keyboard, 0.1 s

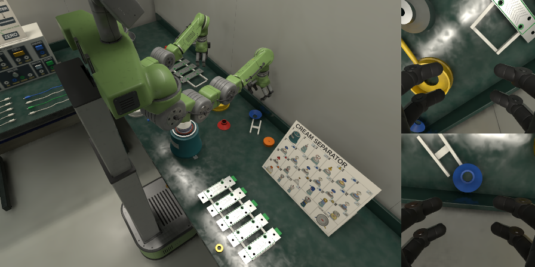R 299 961 1072, 7 100 6, -65 0 76, 57, tips 18 -36 137, 18 36 137, -18 36 137, -18 -36 137. L -11 928 1334, 0 100 -1, 14 0 99, 57, tips 19 37 137, 18 -37 137, -18 -37 137, -18 36 137. Base. Camera 1919, -2 77 64, 100 2 0

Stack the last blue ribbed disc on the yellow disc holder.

R> a1 f10 L> f9
